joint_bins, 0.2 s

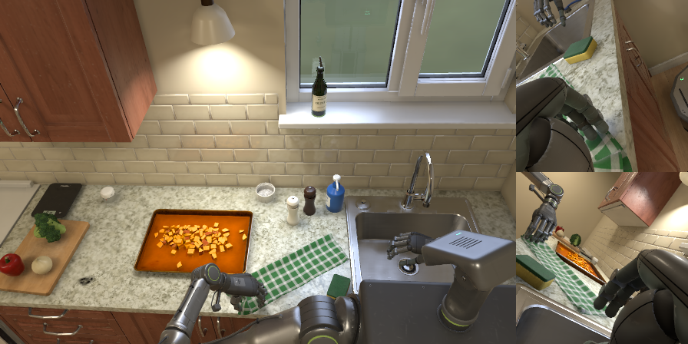R joints 14 4 100 74 -82 -63, 545 -39 988, 11 60 -79, 15 78 61, 40, tips 18 26 148, 25 84 149, 5 84 149, -15 85 145, -33 88 130. L joints -16 64 107 99 -66 -72, 359 495 938, 1 -5 -100, -31 95 -5, 55, tips 17 -19 148, 25 -92 149, 5 -92 149, -15 -93 144, -33 -95 130. Torso joints 875. Camera -384 311 2292, 73 11 -68, 9 -99 -7

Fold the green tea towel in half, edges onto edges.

128 128 128 128 128 128 90 128 128 128 128 128 128 128 128 128 128 128 128 128 128 128 128 126 127 126 127 127 123 128 128 128 128 128 128 128 128 128 128 128 128 128 128 128 128
